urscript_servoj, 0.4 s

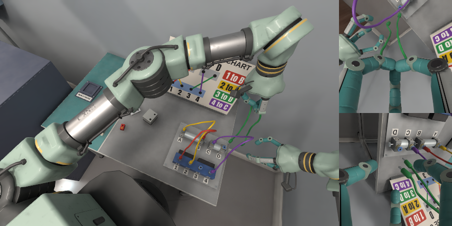R joints 82 43 -74 74 -103 98 93, 592 -216 187, 3 52 -86, 4 86 52, 65, tips 0 -41 147, 35 20 147, -35 20 147. L joints 107 -2 -79 43 -114 110 107, 617 -80 366, 11 -32 -94, -4 94 -33, 1, tips 0 8 133, 8 -3 135, -8 -5 134. Torso joints 383. Base. Camera 223 -6 765, 41 25 -88, 65 -76 9
servoj([1.4346, 0.7539, -1.2859, 1.2958, -1.7908, 1.7090, 1.6189]) # right
rq_move(139) # right
set_thumb([0.000, -0.041, 0.147]) # right
set_index([0.035, 0.020, 0.147]) # right
set_middle([-0.035, 0.020, 0.147]) # right
servoj([1.8697, -0.0432, -1.3770, 0.7512, -1.9875, 1.9277, 1.8667]) # left
rq_move(253) # left
set_thumb([0.000, 0.008, 0.133]) # left
set_index([0.008, -0.003, 0.135]) # left
set_middle([-0.008, -0.005, 0.134]) # left
set_torso([0.383])
set_base([0.000, 0.000, 0.0000])

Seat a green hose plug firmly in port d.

rq_move(255) # left
set_thumb([0.000, -0.001, 0.126]) # left
set_index([-0.007, 0.004, 0.122]) # left
set_middle([0.005, 0.004, 0.123]) # left
set_base([0.000, 0.000, -0.0001])
